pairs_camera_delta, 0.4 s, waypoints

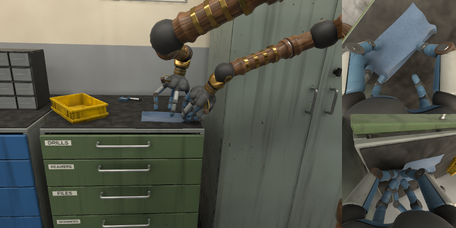R 80 7 1150, -49 62 61, -58 -76 31, 19, tips 0 -19 179, 20 0 179, 0 20 179, -19 0 179. L 0 -22 1207, -22 95 22, -97 -20 -12, 130, tips 0 75 179, 75 0 179, 2 -75 179, -74 0 179. Camera 1344, 3 -95 -31

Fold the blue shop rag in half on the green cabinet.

R: position x=+0 y=+3 z=+0 rotation rx=-0.2 ry=+0.0 rz=-0.1 grip=+10 thumb thumb_x=+0 thumb_y=-10 thumb_z=+4 index index_x=+0 index_y=+0 index_z=+0 middle middle_x=+0 middle_y=+0 middle_z=+0 ring ring_x=+0 ring_y=+0 ring_z=+0 | L: position x=-2 y=-1 z=+7 rotation rx=+0.3 ry=-0.4 rz=+0.5 grip=+1 index index_x=+0 index_y=+0 index_z=+0 middle middle_x=-6 middle_y=-1 middle_z=+0 ring ring_x=+0 ring_y=+0 ring_z=+0
